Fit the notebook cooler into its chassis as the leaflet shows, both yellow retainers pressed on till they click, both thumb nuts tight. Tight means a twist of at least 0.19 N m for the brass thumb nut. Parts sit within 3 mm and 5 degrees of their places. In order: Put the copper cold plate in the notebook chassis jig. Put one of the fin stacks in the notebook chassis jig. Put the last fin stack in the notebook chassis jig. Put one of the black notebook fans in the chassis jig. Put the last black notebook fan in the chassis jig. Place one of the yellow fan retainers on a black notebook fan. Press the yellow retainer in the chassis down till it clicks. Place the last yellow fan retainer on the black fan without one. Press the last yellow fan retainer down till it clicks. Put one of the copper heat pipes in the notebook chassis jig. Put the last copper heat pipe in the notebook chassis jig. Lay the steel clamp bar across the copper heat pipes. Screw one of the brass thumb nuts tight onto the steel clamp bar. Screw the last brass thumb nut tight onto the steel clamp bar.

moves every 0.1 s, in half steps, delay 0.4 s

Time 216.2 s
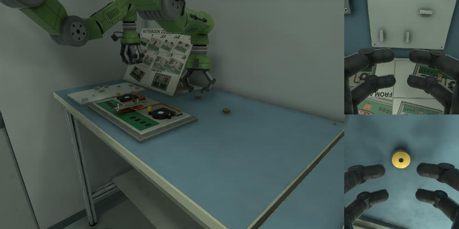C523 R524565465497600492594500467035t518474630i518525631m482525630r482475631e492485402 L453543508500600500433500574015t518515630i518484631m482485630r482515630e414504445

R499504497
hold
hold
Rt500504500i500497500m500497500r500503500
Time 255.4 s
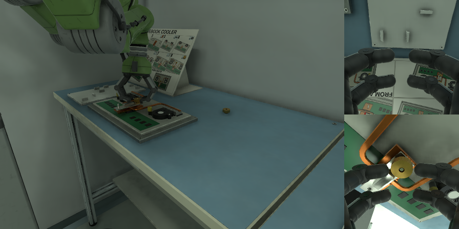C523 R469560423492599485600508497026t518480630i518521630m482521631r482479630e465500356 L453543508500600500433500575015t518515630i518484631m482485630r482515630e414505445

Rm500495500r500505500
Rm500495500r500505500
Rm500495500r500505500
Rm500495500r500505500
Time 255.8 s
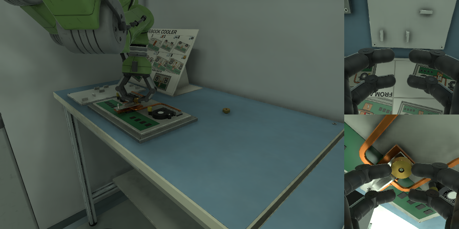C523 R469560423492599485600507497021t518482631i518519631m482515631r482485630e465500356 L453543508500600500433500575015t518515630i518484631m482485630r482515630e414505445

Rm500495500r500505500
Rt500504499i500498499m500499499r500501499
Rt500511496i500488494m500490493r500510493
Rt500517492i500479488m500482486r500518486
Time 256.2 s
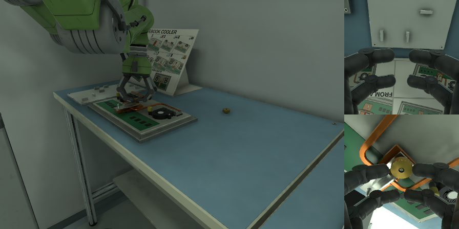C523 R469560423492599485600507497025t518479631i518520631m482509631r482490631e465500356 L453543508500600500433500575015t518515630i518484631m482485630r482515630e414505445

R499498497500502500500t500517491i500476485m500478483r500521483
R496498498499524497500m500479484r500521484
R492500499497550497500t500516491i500475485m500479485r500521485
R488500502493582495500e500502500 Le500502500
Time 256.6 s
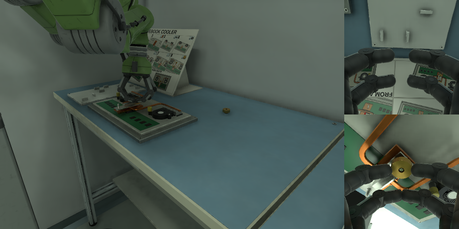C523 R469560423492599485600507497019t518483630i518518630m482506629r482494629e465500356 L453543508500600500433500575015t518515630i518484631m482485630r482515630e414505445

R487500505492606492500
R486500507491616492500
R489500510491620492500
R493502512490620493500
